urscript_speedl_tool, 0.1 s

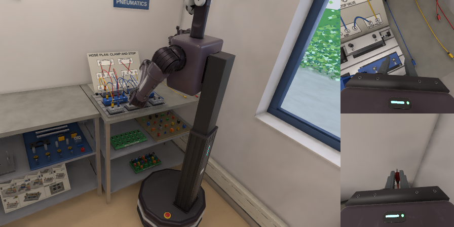R 66 441 1974, -33 54 78, 93 2 38, 13. L -43 643 1498, -6 82 57, 99 0 10, 40. Base. Camera 1612, 7 51 86, 99 -14 0

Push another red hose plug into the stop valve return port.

speedl(in_tool([0.047, 0.010, -0.089, 0.40, 0.11, 0.37]), a=5) # right
rq_move(255) # right
speedl(in_tool([0.000, 0.000, 0.000, 0.00, 0.00, 0.00]), a=5) # left
rq_move(162) # left
set_base([0.000, 0.000, 0.00])
